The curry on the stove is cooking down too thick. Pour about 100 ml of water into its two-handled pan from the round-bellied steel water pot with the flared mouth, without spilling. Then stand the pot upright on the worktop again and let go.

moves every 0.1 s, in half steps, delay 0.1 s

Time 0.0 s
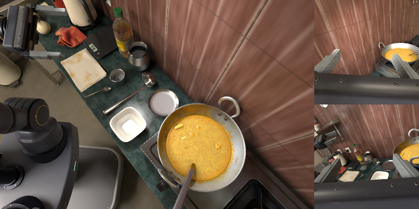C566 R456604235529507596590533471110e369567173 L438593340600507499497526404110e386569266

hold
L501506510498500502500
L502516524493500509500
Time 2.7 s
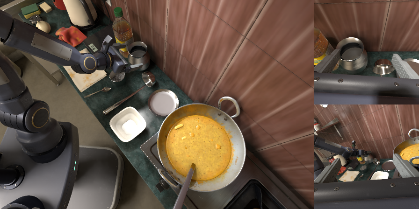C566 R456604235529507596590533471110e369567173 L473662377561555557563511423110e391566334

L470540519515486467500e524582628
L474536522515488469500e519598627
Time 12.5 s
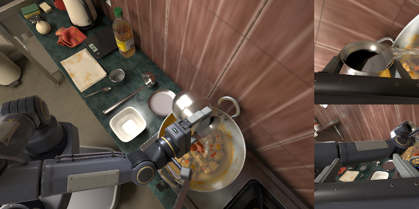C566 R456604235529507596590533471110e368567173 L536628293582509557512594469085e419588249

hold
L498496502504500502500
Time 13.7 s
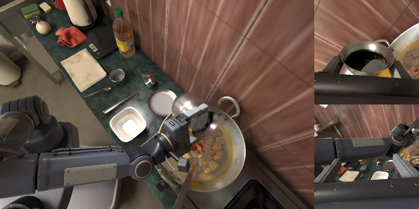C566 R456604234529507596590533471110e368567173 L536629295583515554519583447085e418585252

L496482504481500494500
L496482504488500495500
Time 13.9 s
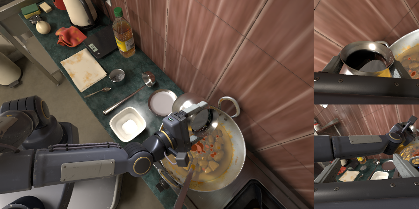C566 R456604234529507596590533471110e368567173 L535627295583517553522577440085e417583253

hold
L496494502
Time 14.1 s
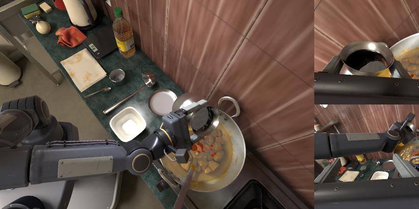C566 R456604235529507596590533471110e368567173 L535626296584518552523574437085e416581255

hold
hold
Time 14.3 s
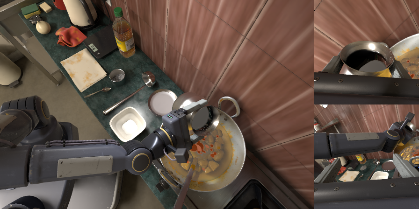C566 R456604235529507596590533471110e368567173 L535626296584518552523574437085e416581255

hold
hold
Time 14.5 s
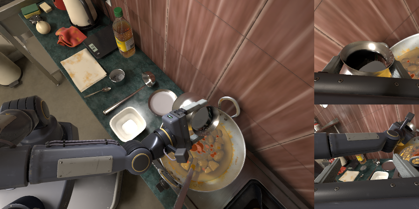C566 R456604235529507596590533471110e368567173 L535626296584518552523574437085e416581255

L496496504500500500500
hold
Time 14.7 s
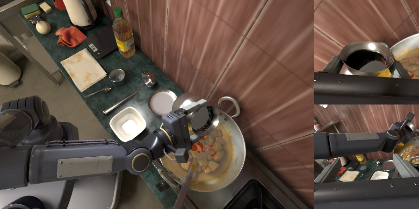C566 R456604235529507596590533471110e368567173 L535626296584518552523574437085e416581255

hold
hold
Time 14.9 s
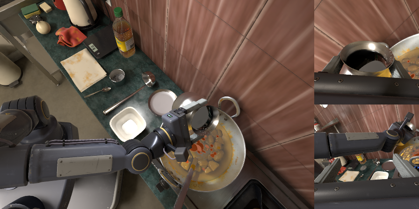C566 R456604235529507596590533471110e368567173 L535626296584518552523573436085e416581255

hold
hold
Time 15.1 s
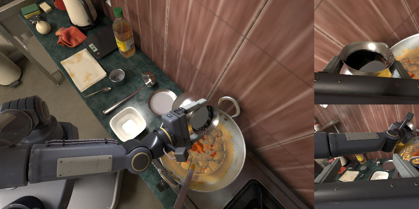C566 R456604235529507596590533471110e368567173 L535626296584518552523573436085e416581255

hold
hold
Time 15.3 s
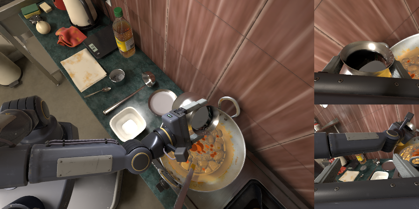C566 R456604235529507596590533471110e368567173 L535626296584518552523573436085e416581255

L496486504498500498500
L493474509492500497500
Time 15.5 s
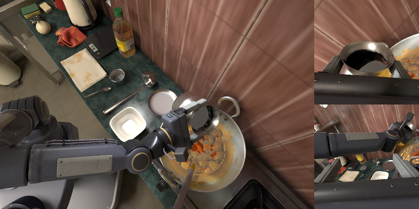C566 R456604235529507596590533471110e368567173 L535626296584518552523573436085e416581255

L482458522483500493500
L471450539475500490500
